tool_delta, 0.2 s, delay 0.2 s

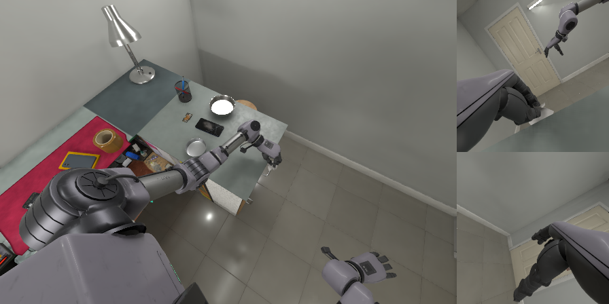R 520 750 -109, 51 84 -21, 82 -40 40, 96, tips 15 -12 123, 26 105 124, 5 106 125, -16 106 122, -40 102 103. L 225 757 304, 35 88 -32, -78 46 43, 0, tips 15 -36 125, 21 -51 126, 5 -49 125, -12 -43 56, -28 -40 51. Base. Camera 967, 0 90 44, 100 0 0

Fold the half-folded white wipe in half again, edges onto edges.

R500500500t500500500i500500500m500500500r500500500 L501510484488498501500t502487496i499508497m500505498r500500500l500500500 B500500500
